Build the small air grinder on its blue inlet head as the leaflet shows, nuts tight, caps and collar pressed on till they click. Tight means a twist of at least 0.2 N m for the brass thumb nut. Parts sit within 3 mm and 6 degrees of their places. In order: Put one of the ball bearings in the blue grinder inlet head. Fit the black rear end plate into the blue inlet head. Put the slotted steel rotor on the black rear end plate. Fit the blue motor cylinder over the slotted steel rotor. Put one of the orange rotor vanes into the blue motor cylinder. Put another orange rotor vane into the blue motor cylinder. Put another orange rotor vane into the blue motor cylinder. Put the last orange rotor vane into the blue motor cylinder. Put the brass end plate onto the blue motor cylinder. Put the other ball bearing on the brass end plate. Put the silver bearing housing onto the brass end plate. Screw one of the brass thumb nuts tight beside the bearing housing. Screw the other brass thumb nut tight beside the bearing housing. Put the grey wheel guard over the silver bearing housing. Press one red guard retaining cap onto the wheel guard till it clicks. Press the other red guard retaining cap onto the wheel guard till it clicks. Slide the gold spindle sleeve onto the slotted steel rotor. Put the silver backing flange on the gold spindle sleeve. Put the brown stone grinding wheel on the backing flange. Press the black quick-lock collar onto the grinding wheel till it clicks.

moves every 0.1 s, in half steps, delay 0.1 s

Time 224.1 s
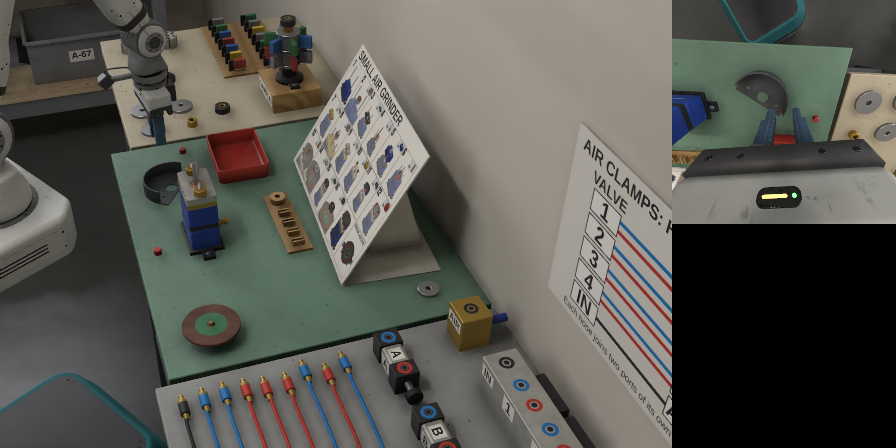C538 R406762651500600500454500589024e368624616

R498540504
R500518500
hold
hold
hold
R498510499
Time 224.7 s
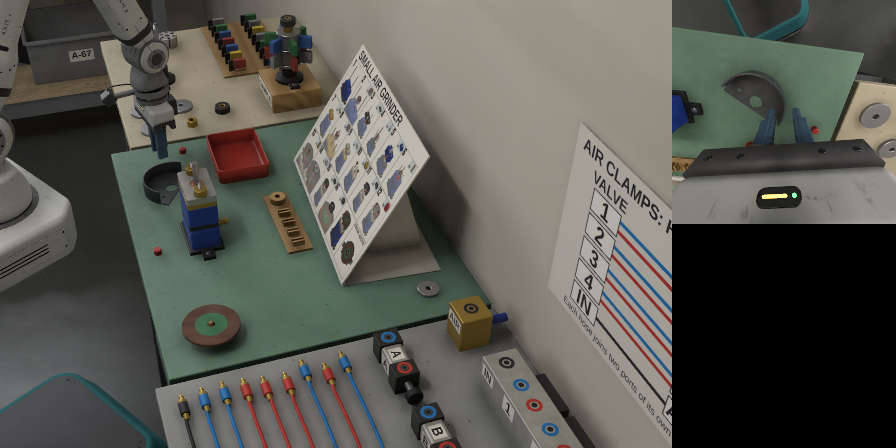C538 R406769652500600500450500587024e374628623

R496524498
R496536498
R500540500
R500538500
R500528500
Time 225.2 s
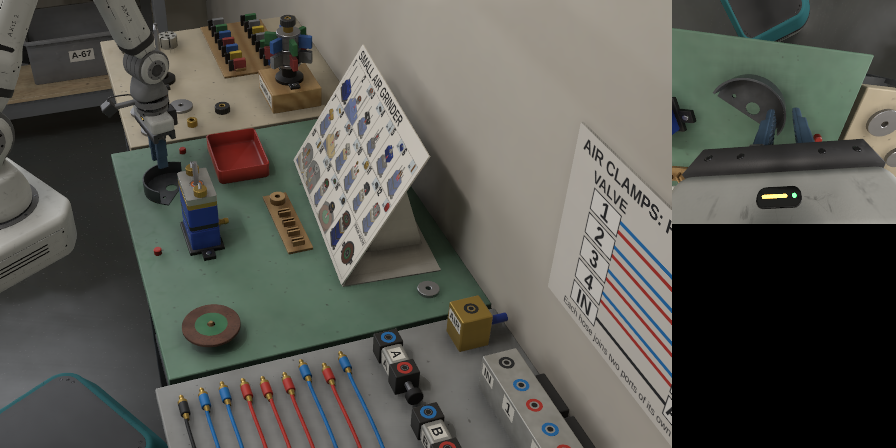C538 R406776652500600500450500587024e379632627

R498514499
R500504500
R500500500
R500500500502500501476
hold
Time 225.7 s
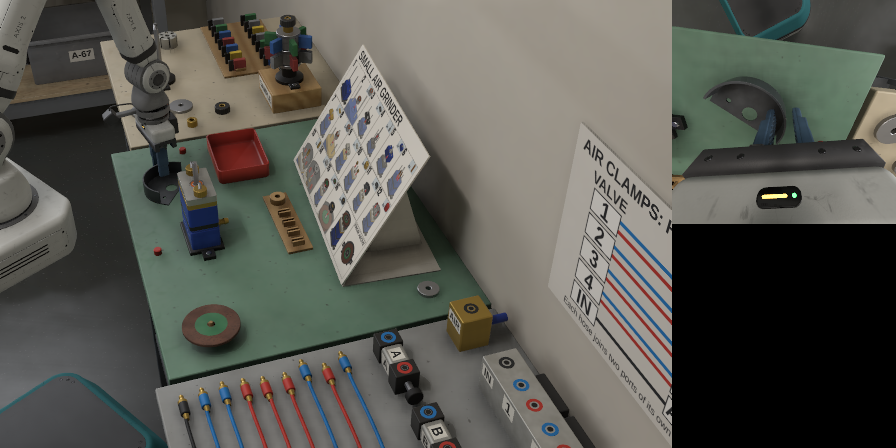C538 R406780652500600500450500587024e382634630

R500498500500500500500
hold
R500500500
hold
hold
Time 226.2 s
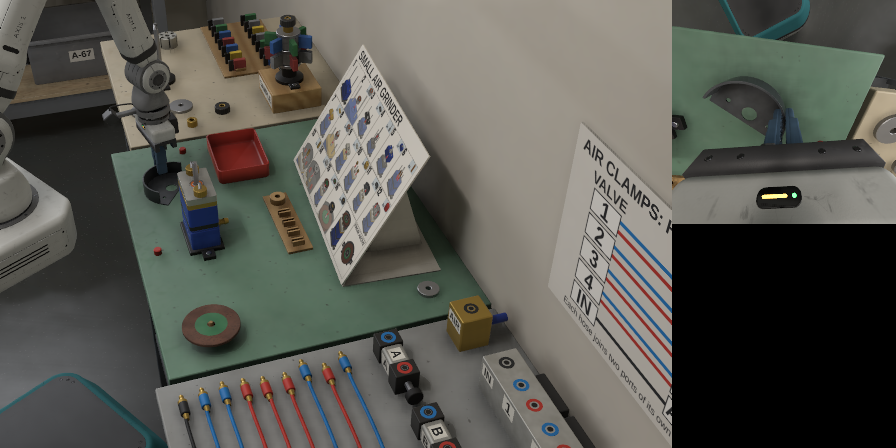C538 R406780652500600500450500587005e382634629

hold
R500486500
R503470499500502500500
R521446495500516500500
R540426489500530500500
R562422485500546500500
